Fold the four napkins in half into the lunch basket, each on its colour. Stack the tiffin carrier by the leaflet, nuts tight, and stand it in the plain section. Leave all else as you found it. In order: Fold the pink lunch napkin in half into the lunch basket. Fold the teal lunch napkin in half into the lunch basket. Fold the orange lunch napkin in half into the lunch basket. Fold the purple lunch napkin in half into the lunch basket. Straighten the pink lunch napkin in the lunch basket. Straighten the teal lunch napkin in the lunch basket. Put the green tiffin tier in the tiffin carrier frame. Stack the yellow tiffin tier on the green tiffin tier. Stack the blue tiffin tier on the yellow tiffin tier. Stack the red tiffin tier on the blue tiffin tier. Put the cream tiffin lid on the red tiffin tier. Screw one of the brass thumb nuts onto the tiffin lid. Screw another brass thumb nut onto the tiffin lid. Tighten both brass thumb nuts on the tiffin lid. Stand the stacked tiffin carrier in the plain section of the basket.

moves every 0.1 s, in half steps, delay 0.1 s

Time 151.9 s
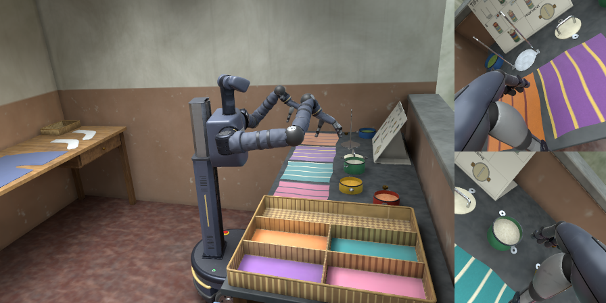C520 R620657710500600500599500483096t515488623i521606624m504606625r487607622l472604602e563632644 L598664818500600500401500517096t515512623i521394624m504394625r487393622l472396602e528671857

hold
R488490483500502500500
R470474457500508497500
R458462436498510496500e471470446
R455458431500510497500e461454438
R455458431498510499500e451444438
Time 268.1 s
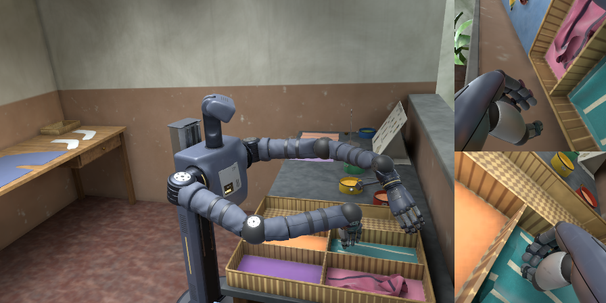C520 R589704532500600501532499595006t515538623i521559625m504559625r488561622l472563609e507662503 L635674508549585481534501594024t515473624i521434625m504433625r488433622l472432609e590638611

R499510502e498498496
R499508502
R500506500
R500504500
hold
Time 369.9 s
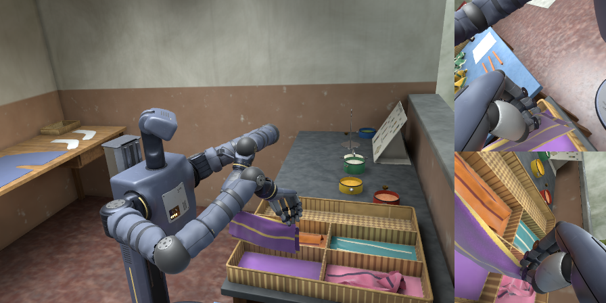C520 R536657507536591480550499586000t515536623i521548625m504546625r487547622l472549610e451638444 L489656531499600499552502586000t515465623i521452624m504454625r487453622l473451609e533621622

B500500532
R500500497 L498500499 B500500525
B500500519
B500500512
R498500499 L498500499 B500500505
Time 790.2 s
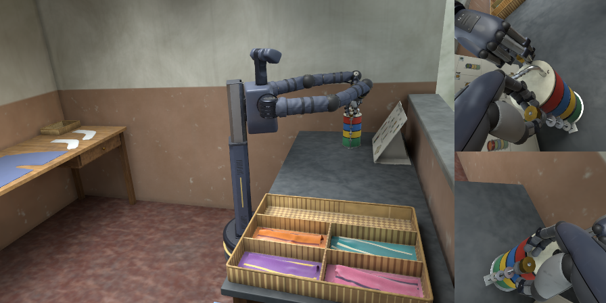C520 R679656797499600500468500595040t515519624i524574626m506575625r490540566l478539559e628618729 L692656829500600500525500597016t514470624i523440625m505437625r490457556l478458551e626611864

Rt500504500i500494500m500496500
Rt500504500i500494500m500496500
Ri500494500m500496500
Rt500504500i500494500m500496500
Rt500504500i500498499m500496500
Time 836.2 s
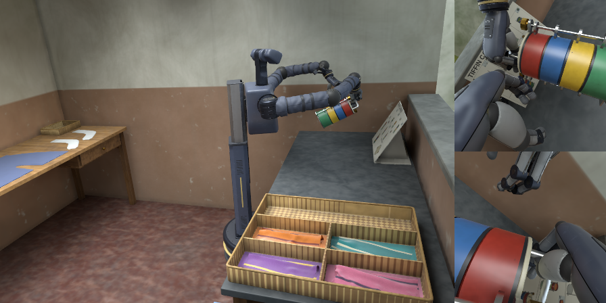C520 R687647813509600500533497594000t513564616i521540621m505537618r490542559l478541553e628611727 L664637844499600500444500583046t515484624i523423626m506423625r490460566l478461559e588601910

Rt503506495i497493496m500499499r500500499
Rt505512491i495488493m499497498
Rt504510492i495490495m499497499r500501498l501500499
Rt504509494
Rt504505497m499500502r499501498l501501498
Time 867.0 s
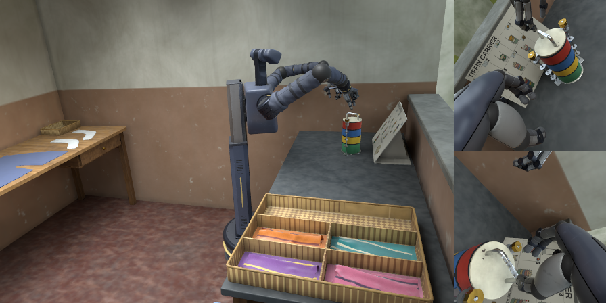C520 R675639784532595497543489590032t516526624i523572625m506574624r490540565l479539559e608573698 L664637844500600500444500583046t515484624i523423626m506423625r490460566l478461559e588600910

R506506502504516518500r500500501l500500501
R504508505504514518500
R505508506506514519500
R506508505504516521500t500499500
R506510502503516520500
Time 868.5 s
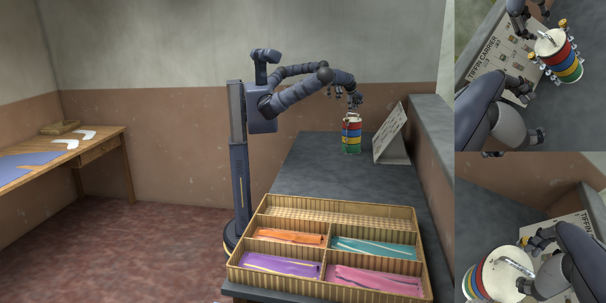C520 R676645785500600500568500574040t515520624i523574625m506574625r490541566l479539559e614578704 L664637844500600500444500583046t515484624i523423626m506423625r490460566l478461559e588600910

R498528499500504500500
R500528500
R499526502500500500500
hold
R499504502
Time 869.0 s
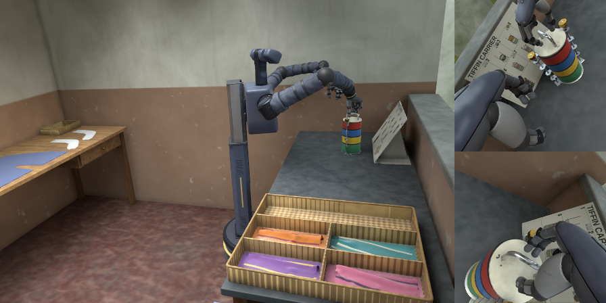C520 R675652785500600499569500572040t515520624i523574625m506574625r490541566l479539559e615579705 L664637844500600500444500583046t515484624i523423626m506423625r490460566l478461559e588600910

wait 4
R501500498
hold
R501500498
hold
hold
hold
Rt500505500i500496500m500496500
hold
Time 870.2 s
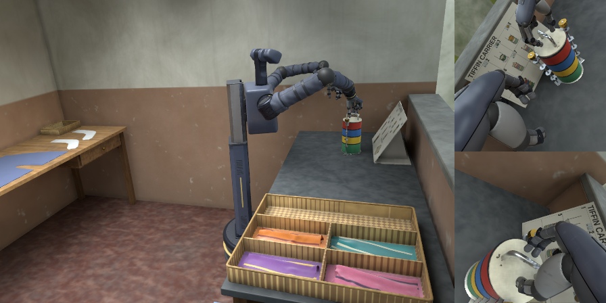C520 R676652785500600499569500572040t515520624i523574625m506574625r490541566l479539559e615579705 L664637844500600500444500583046t515484624i523423626m506423625r490460566l478461559e588600910

Ri500496500m500496500
Rt500504500i500496500m500496500
Ri500496500m500496500
Rt500503500i500496500m500496500
Rt500504500i500496500m500496500
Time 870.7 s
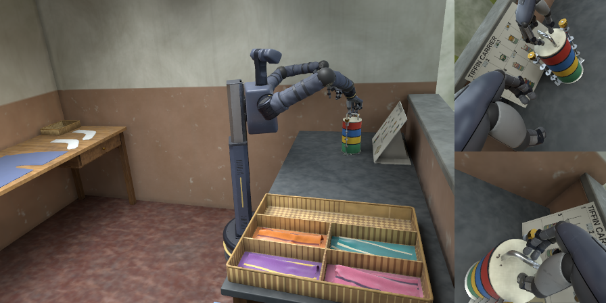C520 R676652785500600499569500572027t515526624i523568625m506568625r490541566l479539559e615579705 L664637844500600500444500583046t515484624i523423626m506423625r490460566l478461559e588600910

Rt500504500i500496500m500496500
Rt500504500i500496500m500496500
Rt500504500i500496500m500496500
Rt500504500i500496500m500496500
Rt500504500i500495500m500496500
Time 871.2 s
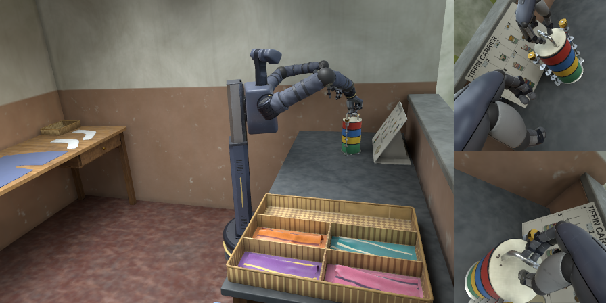C520 R676652785500600499569500572016t515531624i523562625m506562625r490541566l479539559e615579705 L664637844500600500444500583046t515484624i523423626m506423625r490460566l478461559e588600910

Rt500504500i500495500m500496500
Rt500504500m500496500
Rt501509497i499496498m500496498r500500499l500500499
Rt500502500i500499500m500499500r500499500l500500501
Rt501509497i499495499m500496499r500500499l500500499
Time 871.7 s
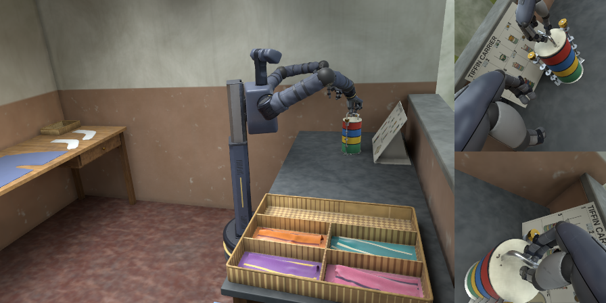C520 R676652785500600499569500572003t515538624i523556625m506556625r490541566l479539559e615579705 L664637844500600500444500583046t515484624i523423626m506423625r490460566l478461559e588600910

Rt502517493i499491497m500492496r500500497l500500498
Rt503524489i498487495m499489494
Rt502517492i498491496m499493496r500500497l501500497
R500494500t501513495i498493497m500496498r500500497
Rt501509496i499495498m500498499l501501498
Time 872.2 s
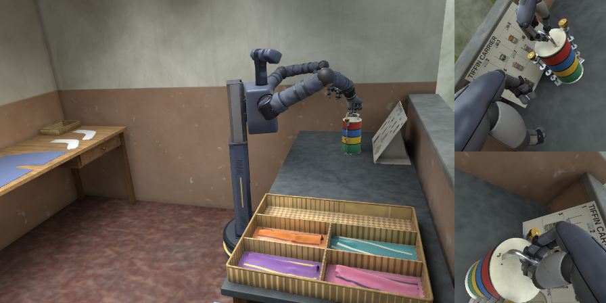C520 R675653785500600499569501572000t516544622i523553624m505551623r490540563l479539557e615579705 L664637844500600500444500583046t515484624i523423626m506423625r490460566l478461559e588600910

Rt500507498i499495499m500499500r500500497l500500498
Rt500505499i499496499m500499500l500500498
Rt500503499i499497499m501500500r500501497l500500498
R500494500t500501500i500498499m500501501l500501498
R500492500t500499500i500499499m500502501l500501499
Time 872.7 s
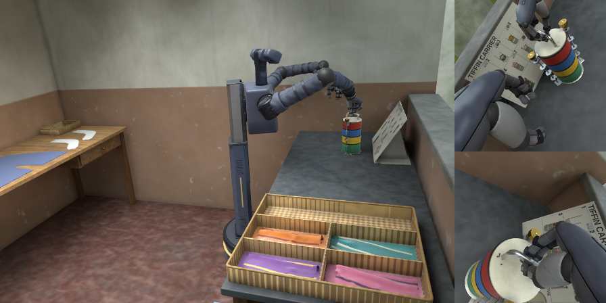C520 R675653785500600499569501572000t516542623i523554625m506553624r490541559l479539554e615579705 L664637844500600500444500583046t515484624i523423626m506423625r490460566l478461559e588600910

R500488500t499499500r500501501l500501500
R498488499t499499500i500499500r500500502l500500502
R498488499r500500503l500500503
R498486499t500501500r500499503l500499503
R498486499t501501500i499497499r500499503
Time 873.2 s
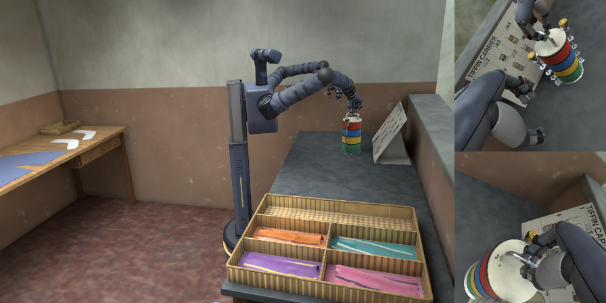C520 R676651785500600499569501572004t515538624i524557626m506557626r490541560l479540554e615579705 L664637844500600500444500583046t515484624i523423626m506423625r490460566l478461559e588600910

R498488499i499497499l500499502
R497490498t501502499r500500502
hold
Rm500498499l500500501
Rt500502500m500497499
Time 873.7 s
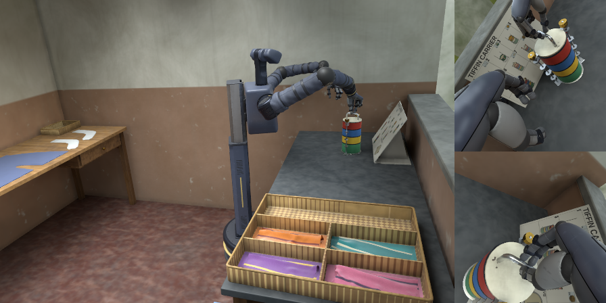C520 R676648785500600500569500572004t516538624i524557626m506557626r490541563l479539557e614578705 L664637844500600500444500583046t515484624i523423626m506423625r490460566l478461559e588600910

Rt500506498i499495498m500495498r500500499l500501499
Rr500500497l501501498
Rt500506498
Rt500504499i499496499r500500497l500500498
Rt500502500l500500498
Rt500502499r500501498
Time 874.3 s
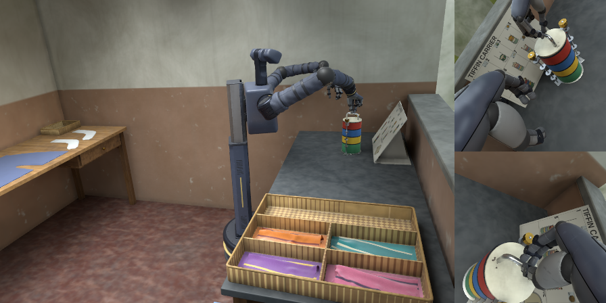C520 R676648785500600500569500572000t515542623i523555625m507555625r490541560l479540555e614578705 L664637844500600500444500583046t515484624i523423626m506423625r490460566l478461559e588600910

Rl500501498
Rt500501500i500498499m499498499
Rt500499501l500501500
Rt500498501m500499499r499500501l500499501
Ri500499500r499500502l500499502
Rt500497501l500499502
Rm500499500r500499502l501500502
R498500499t500499500i500499500r500500501l500500501
R498486499t500501500i500500499m500499500r500500499l500500499e495490504
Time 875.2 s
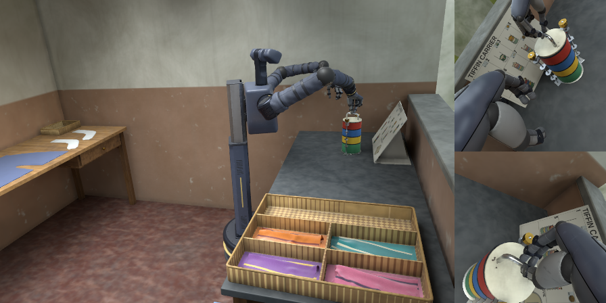C520 R676648785500600500569500572000t515540624i524555626m507556625r490541561l479540556e614578705 L664637844500600500444500583046t515484624i523423626m506423625r490460566l478461559e588600910

R498474499t500500499i500501500m500502500
R498466499t500495500i500507500m500506500r501500500l500500499
R500464500t500485500i500515500m500514500r500500502l500500502
R501464498t500481501i500518500m500517500r500499504l501499504
R501472498t500484501r500499504
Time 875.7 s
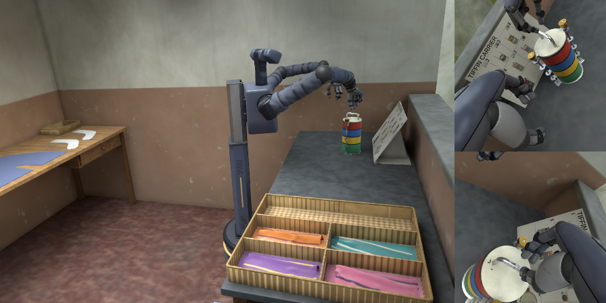C520 R676640785500600499569500572018t515532624i524564625m507564625r490541562l478540556e612576704 L664637844500600500444500583046t515484624i523423626m506423625r490460566l478461559e588600910

hold
R500496500r500500502l500500501
Rl500500501
hold
R500502500 L500498500
Re500494503 L500494500
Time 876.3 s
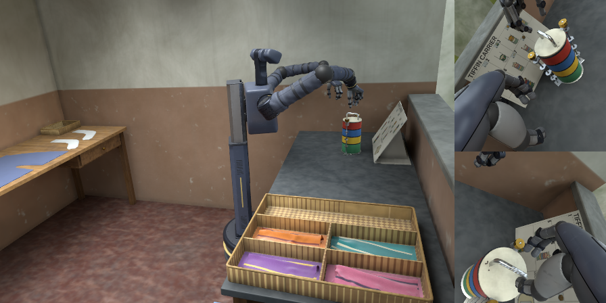C520 R676637784500600499569500572040t515519624i524574625m507574625r490540566l479539559e612575704 L664637844500600500444500583046t515484624i523423626m506423625r490460566l478461559e588600910

Re500488503 L500488500e500490500
Re502484501 L498482499e500484500
Re504484501 L498478499e500480500
Re506480502 L500474500e500474500
Re506478502 L500470500e500468500
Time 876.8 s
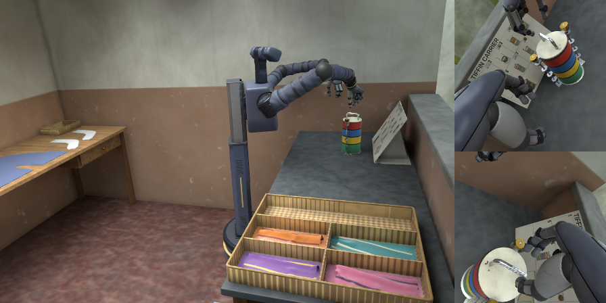C520 R676637784500600499569500572040t515519624i524574625m507574625r490540566l479539559e612572705 L664633844500600500444500583046t515484624i523423626m506423625r490460566l478461559e588597910

R500502500e508474503 L500466500e500464500
Re508472503 L500462500e500462500
Re508472503 L500460500e500460500
Re509472504 L498458499e500460500
Re508470506 L498456499e500458500
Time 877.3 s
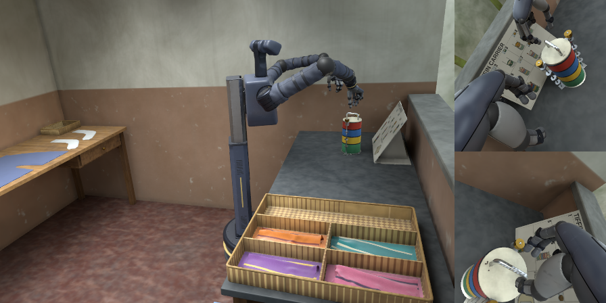C520 R676638784500600499569500572040t515519624i524574625m507574625r490540566l479539559e614565705 L664624844500600500444500583046t515484624i523423626m506423625r490460566l478461559e588588910

Re508470506 L500456500e500458500
Re510472507 L500458500e500458500
Re510470507 L500458500e500458500
Re508468509 L500462500e499458502
Re508472509 L500464500e499460502
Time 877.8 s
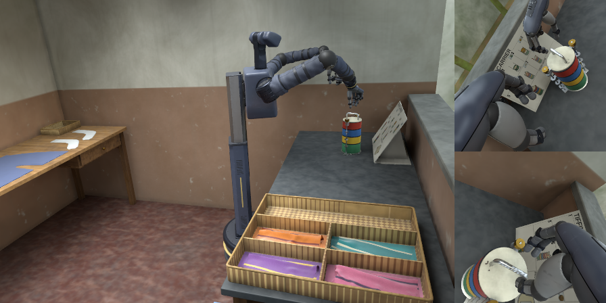C520 R676638785500600499569500572040t515519624i524574625m507574625r490540566l479539559e617558707 L664612844500600500444500583046t515484624i523423626m506423625r490460566l478461559e589576910

Re507476508 L500468500e500466500
R498498499e505480506 L500470500e500472500
Re504482505 L500476500e500478500
Re504486505 L498480499e500482500
L498486499e500486500
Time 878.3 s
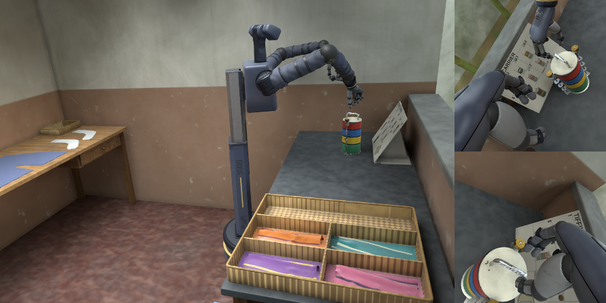C520 R676637784500600499569500572040t515519624i524574625m507574625r490540566l479539559e619551709 L664604844500600500444500583046t515484624i523423626m506423625r490460566l478461559e589567910

hold
hold
hold
Rt504502500i500504500m500501500
Rt529516498i501519499m500513503r500499505l500500501
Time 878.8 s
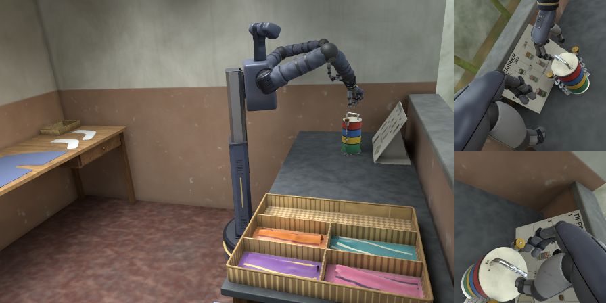C520 R676638784500600499569500572040t515519624i524575625m507574625r490540566l479539559e619550710 L664602844500600500444500583046t515484624i523423626m506423625r490460566l478461559e588566910

R500498500t549537485i502541492m500538501r498509535l500499513
Rt548556468i502557478m499560490r494551554l492521540
Rt520564456i501543478m498559479r493595532l482564538
Rt492553460i500524483m498535482r494590502l479577515
Rt484531477i500509492r498557478l487559490
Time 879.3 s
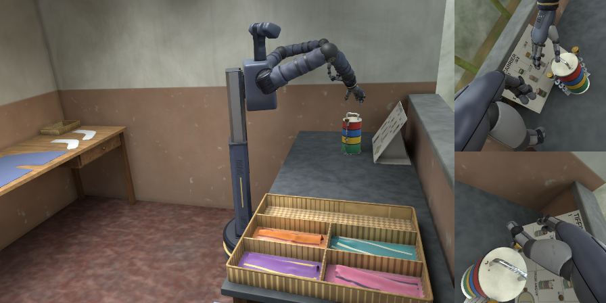C520 R676637784500600499569500572039t571583589i526634606m505641614r483609620l467577606e619550710 L664602844500600500444500583046t515484624i523423626m506423625r490460566l478461559e588566910

Rt494510491i500502499l497523487
Rt497502500i499485509m500491506r501502497l501506495
Rt503497503i498460512m500468512r502480511l502492504
Rt503495505i497450504m500449506r503455513l505474509
Rt503495505i498460494m500451496r503446502l507459503
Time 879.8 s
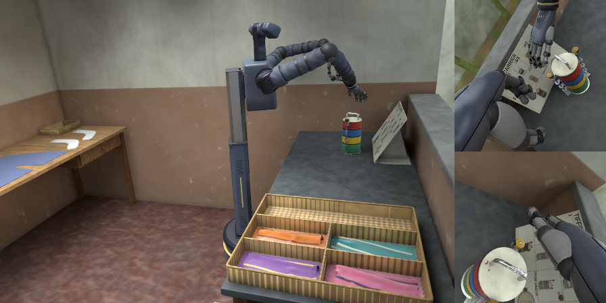C520 R676637784500600499569500572002t560601576i524611613m505625620r484629609l461612594e619550710 L664602844500600500444500583046t515484624i523423626m506423625r490460566l478461559e588566910

Rt504495503i499481493m500472492r502458493l506466497
Ri500493496l503478492
Ri500497498m500496497l501491495
Ri500498499
Rl496493503
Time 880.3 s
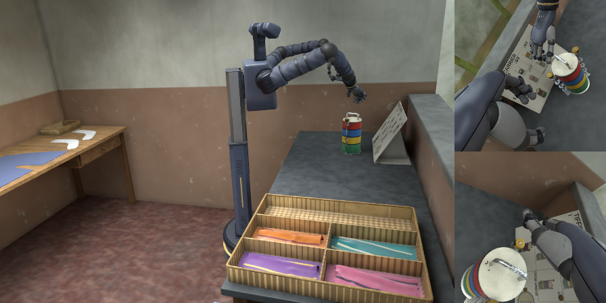C520 R676637784500600499569500572000t564596579i523581605m505585612r486578606l468569591e619550710 L664602844500600500444500583046t515484624i523423626m506423625r490460566l478461559e588566910

Rl497493503
Rl500490496
Rl503490495
Rl503491495
Rl503492494
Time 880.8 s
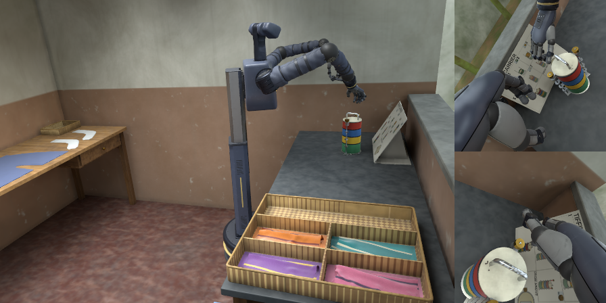C520 R676637784500600499569500572000t564595579i523580605m505584611r486578606l467556589e619550710 L664602844500600500444500583046t515484624i523423626m506423625r490460566l478461559e588566910

Rl503492494
Rl503493493
Rl503494493
Rl503494492
Rl502495492
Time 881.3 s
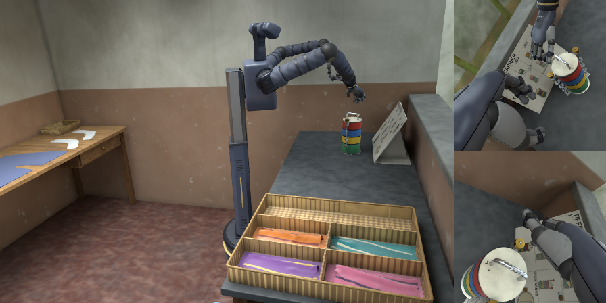C520 R676637784500600499569500572000t564595579i523580605m505584611r486578606l472545579e619550710 L664602844500600500444500583046t515484624i523423626m506423625r490460566l478461559e588566910

Rl502496492
Rl501497492
Rl501497492e502510491
R499500502l501498492e506532475
Rl501499492e509550464
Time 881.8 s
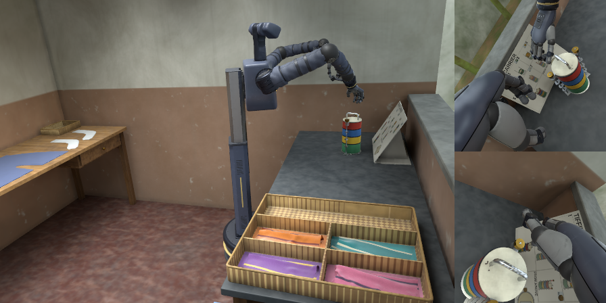C520 R676637785500600499569500572000t564595579i523580605m505584611r486578606l475539566e619551709 L664602844500600500444500583046t515484624i523423626m506423625r490460566l478461559e588566910

Rl501499492e509556462
Rl501499493e506560465
Rl501499495e506564469
Re505568474
Re504566478
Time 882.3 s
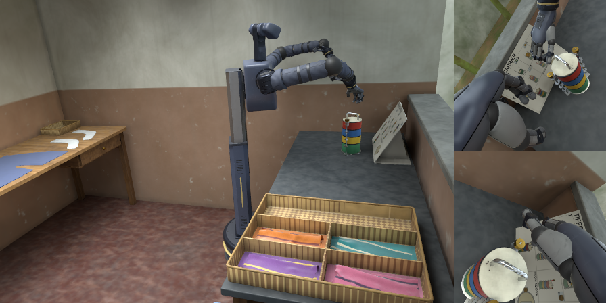C520 R676637785500600499569500572000t564595579i523580605m505584611r486578606l476537555e621566700 L664602844500600500444500583046t515484624i523423626m506423625r490460566l478461559e588566910

Rl500500499e502568481
Re501570488
Re499562492 Le500502500
R500500500
hold
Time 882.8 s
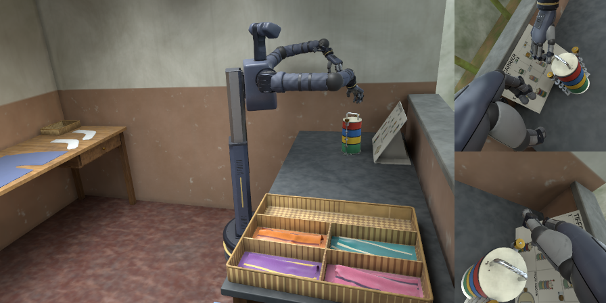C520 R676638784500600500569500572000t564595579i523580605m505584611r486578606l477537554e622584696 L664602844500600500444500583046t515484624i523423626m506423625r490460566l478461559e588566910

R500498500
hold
hold
R495520504496500505500
R491540506490498510500
R490550507488498513500
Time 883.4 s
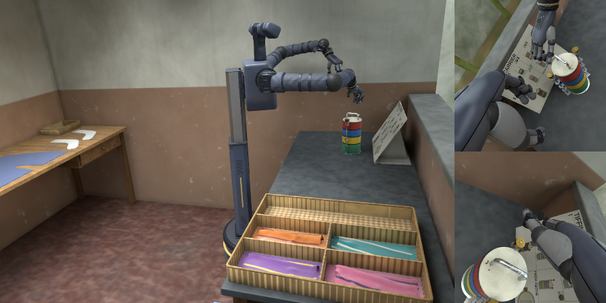C520 R676639784499600498569502572000t564595579i523580605m505584611r486578606l476537554e622585697 L664602843500600500444500583046t515484624i523423626m506423625r490460566l478461559e588566910

R491546506488498513500
R490536503
R494526498496500502500
R494520495 L498498499
R494518495
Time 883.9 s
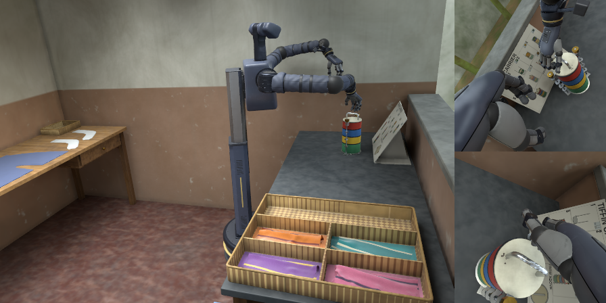C520 R673650785490599490568514572000t564595579i523580605m505584611r486578606l476537554e624589702 L664602844500600500444500583046t515484624i523423626m506423625r490460566l478461559e588566910

R495518496
R497518498
R498512499
hold
hold
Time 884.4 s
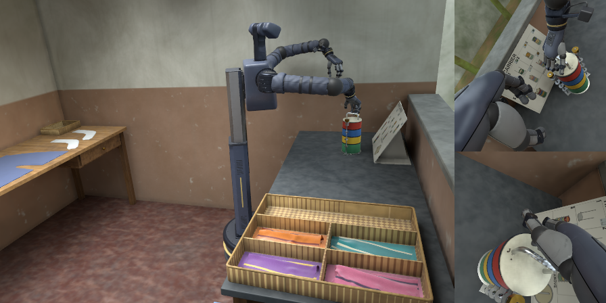C520 R672654784490599490568514572000t564595579i523580605m505584611r486578606l476537554e623591701 L664602844500600500444500583046t515484624i523423626m506423625r490460566l478461559e588566910

hold
R500502497
R498504496499500502500
R498506493
R498506493498500503500
R496506492
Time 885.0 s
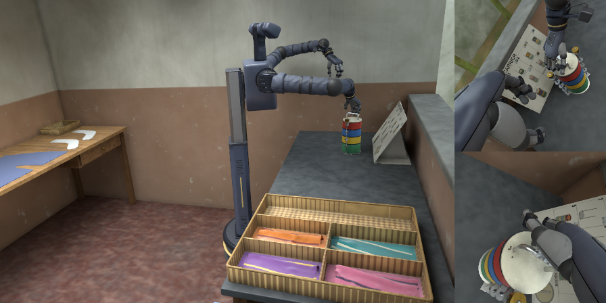C520 R672655783490599489568515572000t564595579i523580605m505584611r486578606l476537554e623592701 L664602844500600500444500583046t515484624i523423626m506423625r490460566l478461559e588566910

R496506495496500502500
R496504495495500504500
R495500496492500507500
R494498495491500508500
R494496495491500508500
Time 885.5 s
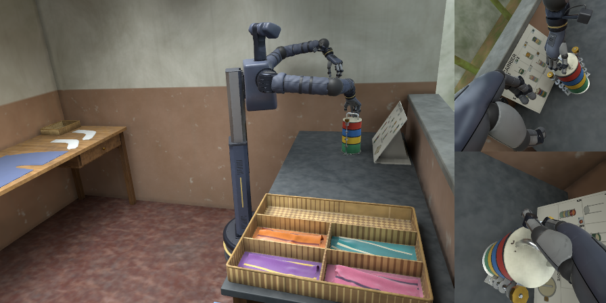C520 R670656782485598484567522571000t564595579i523580605m505584611r486578606l476537554e624591702 L664602844500600500444500583046t515484624i523423626m506423625r490460566l478461559e588566910

R496496495491500508500
R495498496491500508500
hold
hold
hold
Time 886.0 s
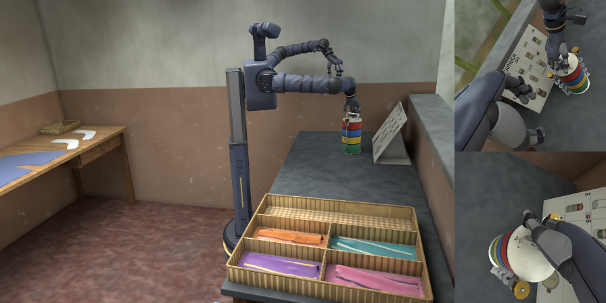C520 R669656781479595478565530569000t564595579i523580605m505584611r486578606l476537554e625590705 L664602844500600500444500583046t515484624i523423626m506423625r490460566l478461559e588566910

R496500495496500502500
R494500491494500505500
R494500491492500507500
R494500491491500508500
R495498494490500510500
R496496495490500510500
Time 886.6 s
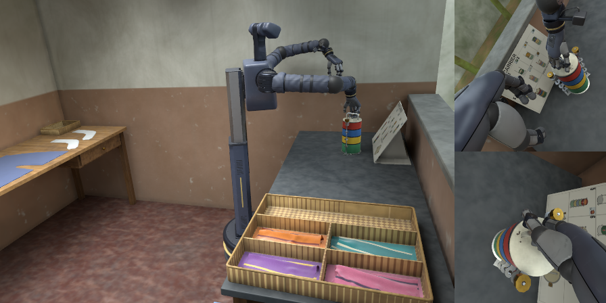C520 R668656778475593473564537568000t564595579i523580605m505584611r486578606l477537554e625589706 L664602844500600500444500583046t515484624i523423626m506423625r490460566l478461559e588566910

R497496498489500512500
R498494499487500510500
R498494499487500510500
R498494496487500510500
R497494498489500512500
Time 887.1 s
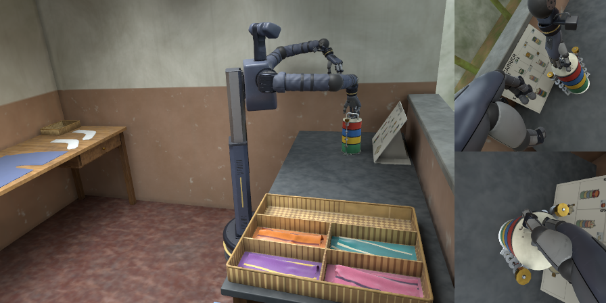C520 R667654777466586463559550563000t564595579i523580605m505584611r486578606l476537554e627588713 L664602844500600500444500583046t515484624i523423626m506423625r490460566l478461559e588566910

R498494499489500512500
R500492500486500512500
R499490502486500512500
R500492503486500512500
R502492501485500514500
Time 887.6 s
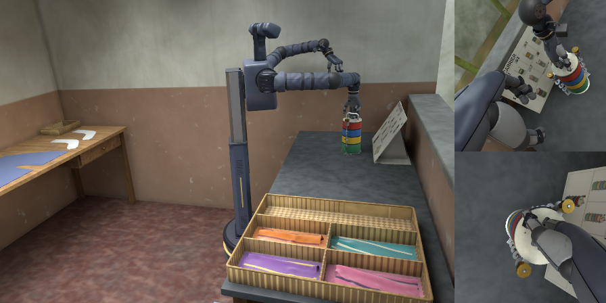C520 R666652777457577454553564556000t564595579i523580605m505584611r486578606l476537554e628587722 L664602844500600500444500583046t515484624i523423626m506423625r490460566l478461559e588566910

R500492500485500514500
R500492500486500515500
R502492501488500513500
R502492501486498512500
R500492500485498514500
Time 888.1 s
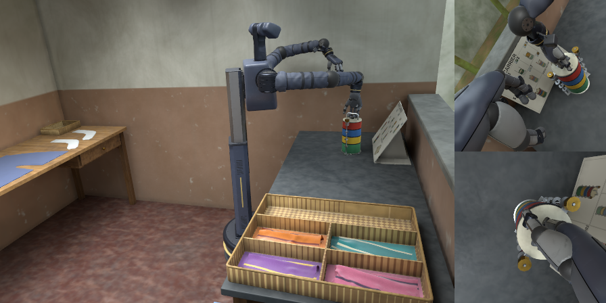C520 R666649777447564445544577547000t564595579i523580605m505584611r486578606l476537554e628588735 L664602844500600500444500583046t515484624i523423626m506423625r490460566l478461559e588566910

R500494500486500512500
R500496500491500508500
hold
hold
hold
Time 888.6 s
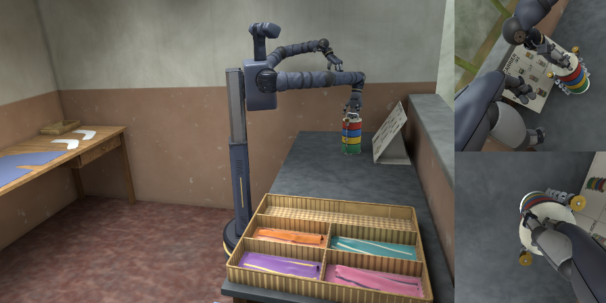C520 R666648777442554439537584540000t564595579i523580605m505584611r486578606l476537554e626589746 L664602844500600500444500583046t515484624i523423626m506423625r490460566l478461559e588566910

hold
R500496500
R500492500
R500490500
R499488502
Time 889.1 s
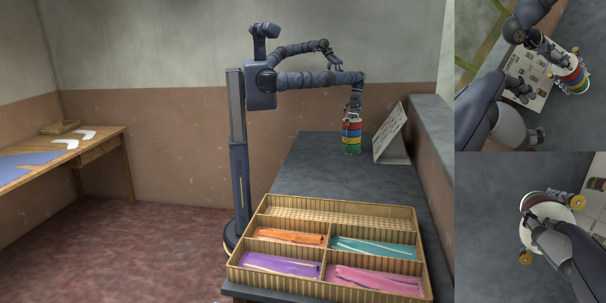C520 R666647776442554439537584540000t564595579i523580605m505584611r486579606l476537554e626589746 L664602844500600500444500583046t515484624i523423626m506423625r490460566l478461559e588566910

R499486502
R499484502
R499482502501500496500
R500480503
R500478503
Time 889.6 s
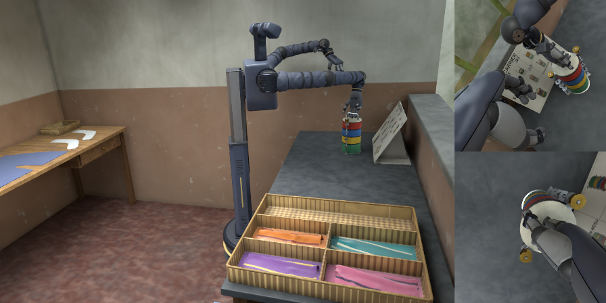C520 R666646776441552438535586539000t564595579i523583605m505584611r486582606l476537554e626588747 L665602844499600500444500583046t515484624i523423626m506423625r490460566l478461559e588566910

R500478503
R499480504
R500480503
hold
hold
